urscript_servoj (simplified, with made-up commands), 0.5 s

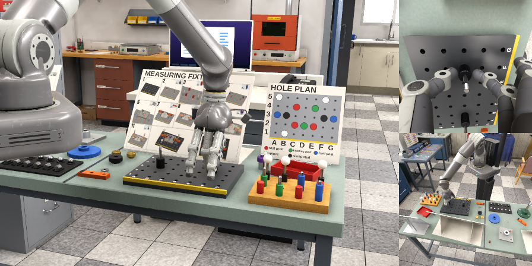R joints -43 50 -38 107 29 49 107, 556 104 32, -5 -4 -100, -75 -66 7, 27, tips 0 -27 175, 30 98 175, 0 24 178, -30 96 175. Torso joints 863. Base. Camera -22 -921 440, 45 86 -26, 89 -46 1
servoj([-0.7501, 0.8692, -0.6630, 1.8723, 0.5084, 0.8488, 1.8621])
rq_move(209)
set_thumb([0.000, -0.027, 0.175])
set_index([0.030, 0.098, 0.175])
set_middle([0.000, 0.024, 0.178])
set_ring([-0.030, 0.096, 0.175])
set_torso([0.863])
set_base([0.000, 0.000, 0.0000])

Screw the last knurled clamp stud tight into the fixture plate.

servoj([-0.5692, 0.7494, -0.3939, 1.9339, 0.2372, 0.6144, 1.0384])
rq_move(207)
set_thumb([0.000, -0.027, 0.176])
set_index([0.030, 0.124, 0.158])
set_ring([-0.030, 0.123, 0.158])
set_base([0.000, 0.000, 0.0002])
